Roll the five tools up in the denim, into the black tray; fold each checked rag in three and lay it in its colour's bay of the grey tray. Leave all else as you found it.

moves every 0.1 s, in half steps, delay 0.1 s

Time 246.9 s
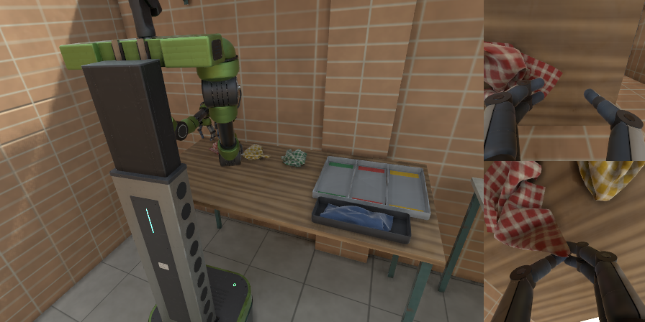C528 R461666622500600501567501426000t500495642i512507644m488506644e476640528 L431673667500600499415501553060t500539645i512462646m488462646e404625582

hold
L504506494500494500500t500497500i500503500m500503500
L508514492500488500500t500495500
L516528488500480498500t500497500i500503500m500503500
L520536484500474498500t500492500i500508500m500508500
L524544480500470498500t500496500i500503500m500503500
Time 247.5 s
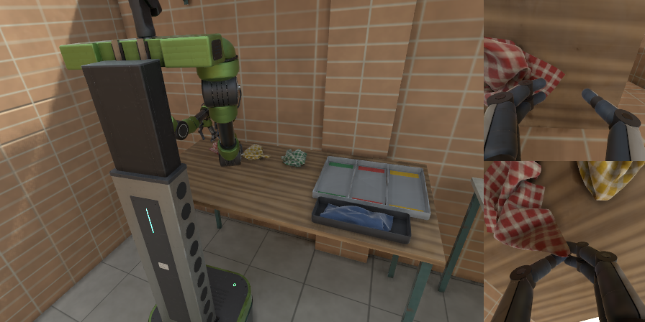C528 R461666622500600501567501426000t500495642i512507644m488506644e476640528 L432676666501600499412501547054t500535645i512465646m488464646e405625582

L524546480500468498500t500489498i500508499m500508499
L522546482500472498500t500495500i500505500m500505500
L518542484500478498500
L510536490t500498501i500504500m500504500
L504532494i500504500m500504500
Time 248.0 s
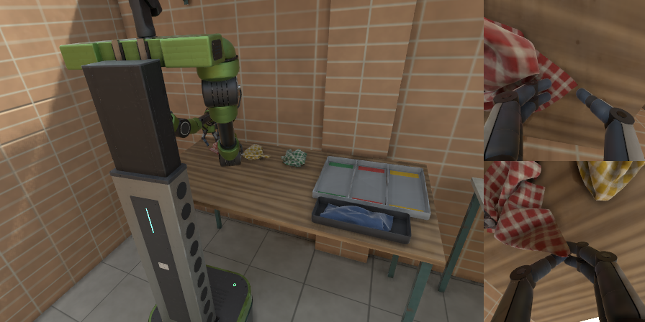C528 R461666622500600501567501426000t500495642i512507644m488506644e476640528 L437686663502600499405502530037t500527645i512473646m488472646e408622584

L502524496t500493498i500505499m500505499
L500518496t500499500i500502500m500502500
L500510498t500496500i500503500m500503500
Lt500494499i500505499m500505499
Lt500493498i500506499m500506499
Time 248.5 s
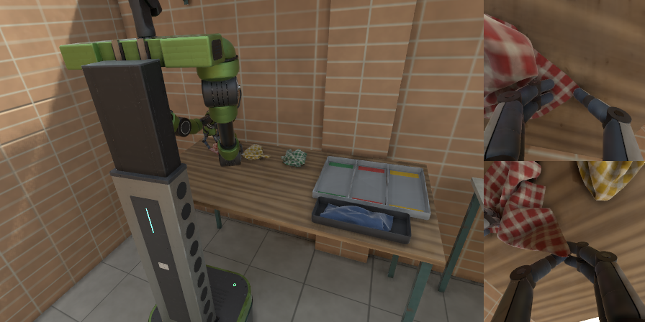C528 R461666622500600501567501426000t500495642i512507644m488506644e476640528 L437690663502600500404502528028t500522645i512477646m488477646e409621584

L500504496500500500500t500495499i500504499m500504499
Lt500499500
Lt500502502i500500501m500500501
Li500499501m500499501
R498498498
Lt500503501
Lt500504501i500498501m500498501
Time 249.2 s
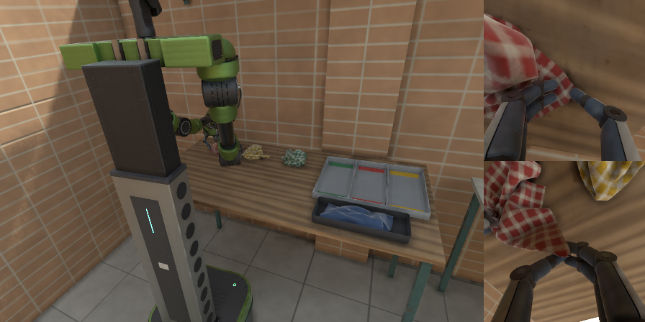C528 R461666622500600501567501426000t500495642i512507644m488506644e476640528 L437690663502600500404502528019t500517644i512481646m488481646e409621585

Li500499501m500499501
Lm500500501
Lt500500501m500501500
Lt500495499i500504499m500504499
Lt500490496i500508497m500508497
Lt500489496i500509497m500509497
Lt500489496i500509497m500509497
hold
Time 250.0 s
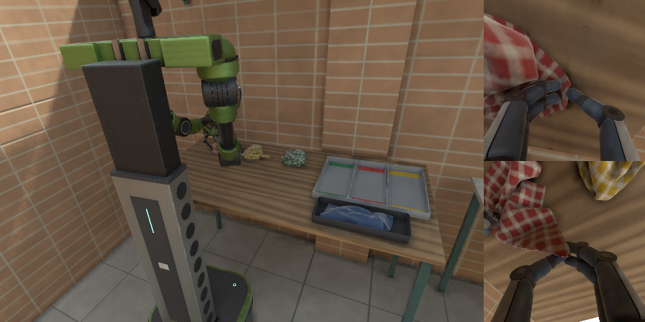C528 R461666622500600501567501426000t500495642i512507644m488506644e475640528 L437690663502600500404502528006t500510642i512487644m488487644e409621585

L498498498t500493497i500507498m500507498
Lt500495499i500505499m500506499
Lt500492497i500507498m500508498
Li500507498
Lt500488494i500510496m500511496
hold
Lt500487493i500512495m500512495
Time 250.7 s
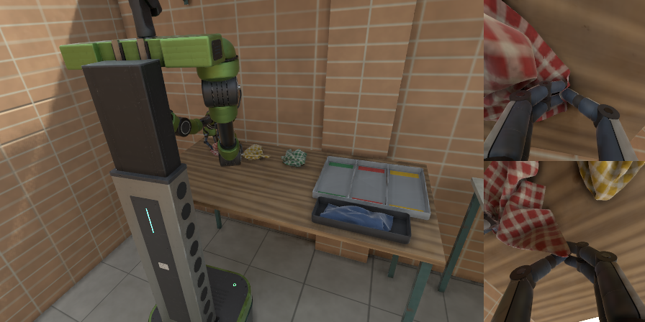C528 R461666622500600501567501426000t500495642i512507644m488506644e475640528 L437690663502600500404502528000t500505641i512493643m488493644e409621584

L500496498t500486493m500512495
hold
Li500512495
Lt500485492m500513494
hold
Li500513494
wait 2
R498492492500502500500 L498486496
R496486488500504500500 L496472496500502502500
R494476480500506500500 L492450494502504502500
R492470474500506500500 L492436494502506502500
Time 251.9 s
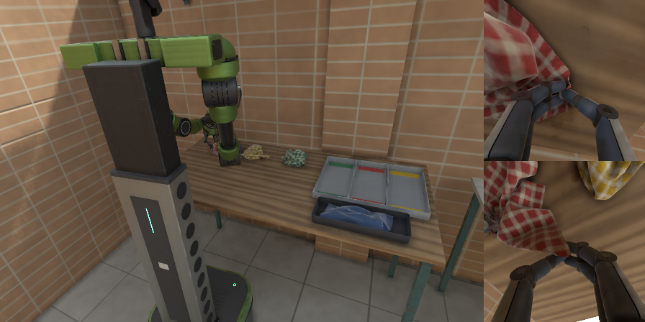C528 R461665621500600501567501425000t500495642i512507644m488506644e475640527 L437689663502600500404502528000t500504641i512494644m488493644e409622584

R492464468500508500500 L492424490504508502500
R490462466500508500500 L494420488504510500500
R490462468500508500500 L496420486504512500500
R490462468498508500500 L498420486506514498500
R490462468498508500500 L500420484508516498500
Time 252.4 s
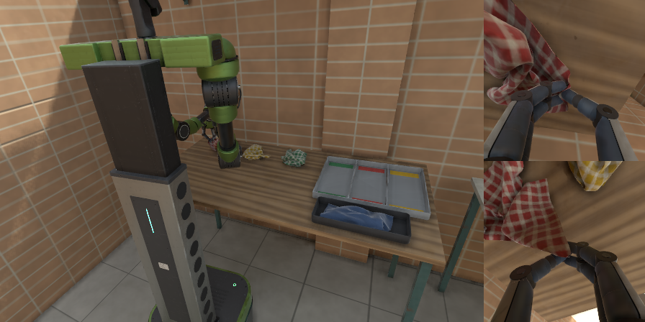C528 R459658615500600501562501422000t500495642i512507644m488506644e474642524 L436673662502600502406501535000t500504641i512494644m488493644e407626580

R490462468498508500500 L502422482508516498500
R490462468500508500500 L502420482508518498500
R490462468500508500500 L502420482508518498500
R490460468500508500500 L502420482508518498500
R490460468500508500500 L502422484508516498500
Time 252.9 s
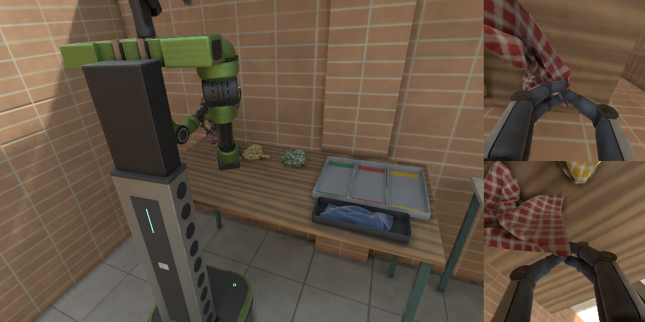C528 R457651610500600501558501419000t500495642i512507644m488506644e474642523 L436659659503600507410500544000t500504641i512494644m488493644e406629577

R490464470500508500500 L500430484508514498500
R492470474500508500500 L500438486506512498500
R494476480 L500452488506510498500
R496482484 L502462492504508498500
L502476494
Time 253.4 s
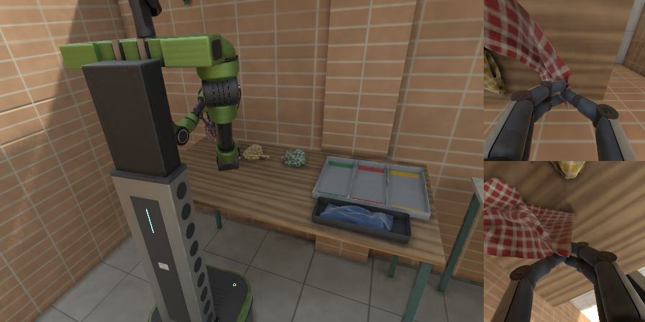C528 R455645605499600501554501416000t500495642i512507644m488506644e473643522 L436646657506599512415499553000t500504641i512494644m488493644e406629576

R498494494
hold
hold
hold
hold
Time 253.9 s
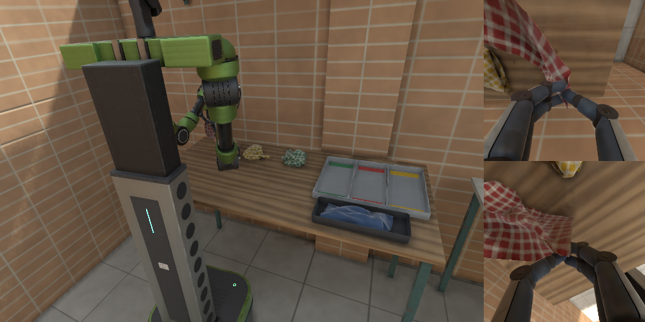C528 R455643604499600501554501416000t500495642i512507644m488506644e473643522 L437643656507599513416499555000t500504641i512494644m488493644e406629576

hold
R500496498 L500496498
R500486498e500488502 L500488498e502486502
R500472498e500472502 L500474498e502472502
R500456498e500456502 L500456498e500456502
R500444496e500446504 L500442496e502446502
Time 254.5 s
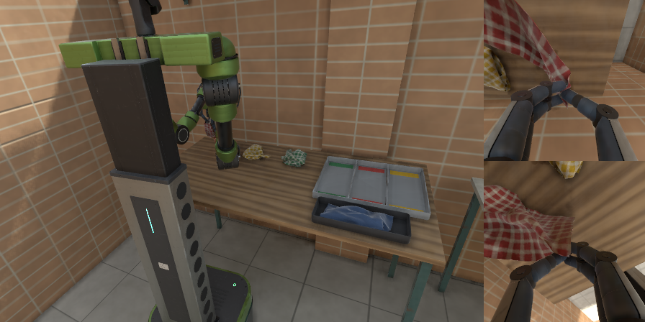C528 R455641604499600501554501416000t500495642i512507644m488506644e473641523 L437641656507599513416499555000t500504641i512494644m488493644e406628576

R500434496e500440508 L498432496e504440504
R498432498e500440510 L498430498e504438506
R498434498500502500500e500440508 L500434498e502440504
R500440498e500442506 L500440498e502440504
R500444498e500444502 L500444498e502442502
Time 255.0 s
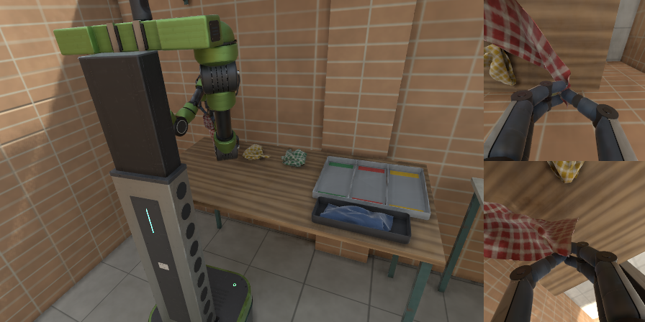C528 R455628604500600501553501415000t500495642i512507644m488506644e472630524 L437628656507599513416499554000t500504641i512494644m488493644e407617576

R500444498e500444502 L500444498e502442502
R500444498e500444502 L500444498e502442502
R500444498e500444502 L500444498e502442502
R500444498e500444502 L500444498e500444502
R500444498e500444502 L500444496e502444502
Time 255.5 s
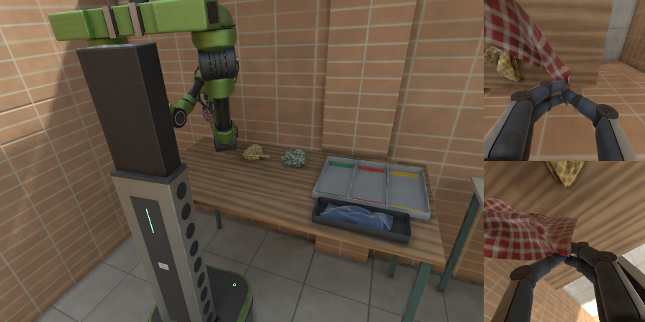C528 R455616604500600501553501415000t500495642i512507644m488506644e472617524 L437616656507599513416499555000t500504641i512494644m488493644e407603576

R500446498e500444502 L500444496e500444502
R498446496e500444500 L498444496e500444500
R498448496e500444500 L498446498e500444500
R498452496e500446496 L498452498e500446500
R500464498e502454496 L500464498e498454498
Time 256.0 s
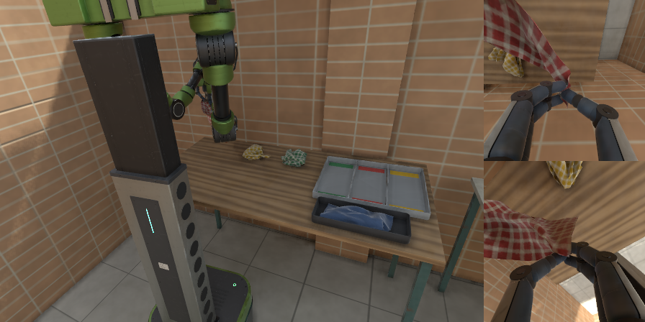C528 R455607604500600500553501415000t500495642i512507644m488506644e472608523 L437606656507599513416499555000t500504641i512494644m488493644e407595576

hold
hold
hold
R500496498
hold
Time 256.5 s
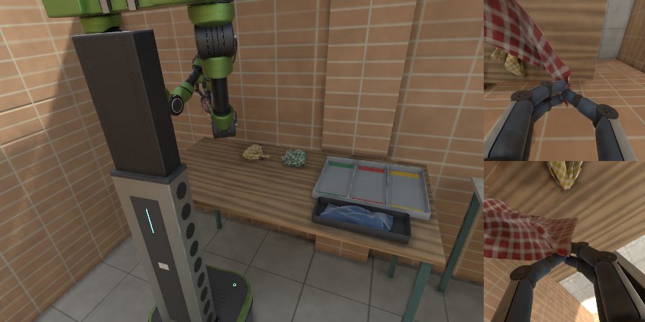C528 R455604604500600500553501415000t500495642i512507644m488506644e472603522 L437603656507599513416499555000t500504641i512494644m488493644e406589576

hold
hold
hold
hold
hold
